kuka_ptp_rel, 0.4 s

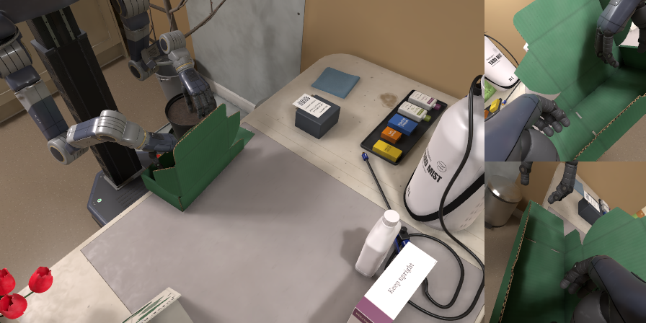R joints 1 31 -16 92 36 -94 -50, 493 -32 859, 12 -3 -99, 28 96 0, 47, tips 15 15 125, 21 78 125, 4 78 126, -13 78 121, -27 80 109. L joints -7 -8 11 134 15 -81 -4, 392 166 871, 15 -16 -98, -98 11 -16, 48, tips 15 -15 124, 21 -78 125, 4 -78 125, -12 -79 122, -28 -80 109. Torso joints 535. Base. Camera 1198 -370 1719, -48 43 -76, 72 69 -6

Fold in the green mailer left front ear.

R: PTP_REL {A1 -0.67, A2 -5.24, A3 -1.92, A4 -6.57, A5 -2.21, A6 10.11, A7 -7.11}
L: PTP_REL {A1 -0.26, A2 -8.47, A3 -3.75, A4 2.60, A5 -9.98, A6 8.07, A7 13.82}
L: GRIP(47.6)
